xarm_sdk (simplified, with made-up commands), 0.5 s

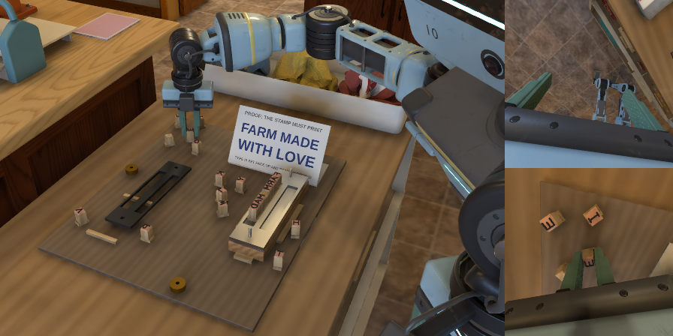R 504 -607 36, 0 0 -100, -97 23 0, 18. L 414 307 329, 0 0 -100, 0 -100 0, 110. Base. Camera 630 496 737, -20 -78 -59, -97 23 2
right.set_servo_cartesian([504.1, -606.9, 36.2, 180.0, -0.2, -103.5])
right.set_gripper_position(143)
left.set_servo_cartesian([414.4, 307.2, 329.2, 180.0, 0.0, 0.0])
left.set_gripper_position(850)
base.move(0.0, 0.0, 0.0)

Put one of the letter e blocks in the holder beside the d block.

right.set_servo_cartesian([503.5, -602.1, 54.3, 180.0, -0.2, -101.6])
right.set_gripper_position(72)
left.set_servo_cartesian([414.3, 307.2, 329.2, 180.0, 0.0, 0.0])
base.move(-0.1, 0.0, 0.0)
